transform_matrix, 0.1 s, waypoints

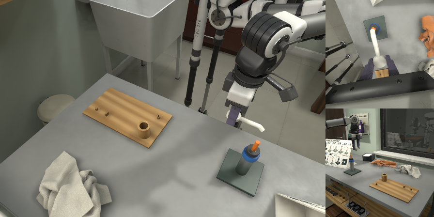R 643 230 241, 0 0 -100, 99 11 0, 34. Base. Camera 1050 299 678, -54 -39 -75, -59 80 1
matrix: -0.105 0.994 0.002 0.643 0.994 0.105 -0.004 0.230 -0.004 0.002 -1.000 0.241; gripper: 0.034
base: 0.000 0.000 0.000

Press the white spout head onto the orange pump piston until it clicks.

matrix: -0.106 0.994 0.002 0.638 0.994 0.106 0.000 0.275 0.000 0.002 -1.000 0.241; gripper: 0.000
